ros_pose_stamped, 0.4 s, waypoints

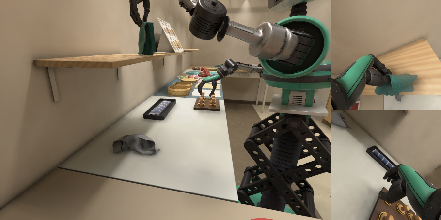R 430 -91 128, 16 8 -98, 87 46 18, 40, tips 15 19 124, 21 74 125, 4 74 125, -12 75 122, -27 77 109. L 591 314 503, 0 0 -100, -79 -61 0, 0, tips 15 -36 126, 25 -48 125, 4 -52 127, -13 -47 122, -28 -49 110. Base. Camera 34 971 406, 52 -79 -33, -84 -55 0
right_pose: {position: {x: 0.4300, y: -0.0915, z: 0.1284}, orientation: {x: 0.515, y: 0.852, z: 0.076, w: 0.047}}
right_gripper: {position: 0.0399}
right_thumb: {thumb_x: 0.0153, thumb_y: 0.0193, thumb_z: 0.1238}
right_index: {index_x: 0.0206, index_y: 0.0743, index_z: 0.1252}
right_middle: {middle_x: 0.0039, middle_y: 0.0739, middle_z: 0.1248}
right_ring: {ring_x: -0.0123, ring_y: 0.0746, ring_z: 0.1217}
right_little: {little_x: -0.0275, little_y: 0.0766, little_z: 0.1087}
left_pose: {position: {x: 0.5909, y: 0.3144, z: 0.5028}, orientation: {x: 0.898, y: -0.440, z: 0.000, w: 0.002}}
left_gripper: {position: 0.0000}
left_thumb: {thumb_x: 0.0147, thumb_y: -0.0359, thumb_z: 0.1256}
left_index: {index_x: 0.0250, index_y: -0.0479, index_z: 0.1249}
left_middle: {middle_x: 0.0040, middle_y: -0.0515, middle_z: 0.1272}
left_ring: {ring_x: -0.0128, ring_y: -0.0469, ring_z: 0.1219}
left_little: {little_x: -0.0280, little_y: -0.0491, little_z: 0.1095}
base: {forward: 0.0000, left: 0.0000, turn_left: 0.000}

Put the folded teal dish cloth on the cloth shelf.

right_pose: {position: {x: 0.4299, y: -0.0914, z: 0.1284}, orientation: {x: 0.515, y: 0.852, z: 0.076, w: 0.047}}
right_gripper: {position: 0.0404}
right_thumb: {thumb_x: 0.0154, thumb_y: 0.0185, thumb_z: 0.1245}
right_index: {index_x: 0.0206, index_y: 0.0744, index_z: 0.1251}
right_middle: {middle_x: 0.0039, middle_y: 0.0740, middle_z: 0.1248}
right_ring: {ring_x: -0.0125, ring_y: 0.0746, ring_z: 0.1218}
right_little: {little_x: -0.0283, little_y: 0.0766, little_z: 0.1094}
left_pose: {position: {x: 0.6491, y: 0.3273, z: 0.4366}, orientation: {x: 0.903, y: -0.430, z: 0.000, w: 0.000}}
left_thumb: {thumb_x: 0.0177, thumb_y: -0.0644, thumb_z: 0.1144}
left_index: {index_x: 0.0196, index_y: -0.0358, index_z: 0.1197}
left_middle: {middle_x: 0.0047, middle_y: -0.0418, middle_z: 0.1222}
left_ring: {ring_x: -0.0128, ring_y: -0.0476, ring_z: 0.1219}
base: {forward: 0.0003, left: -0.0001, turn_left: 0.000}
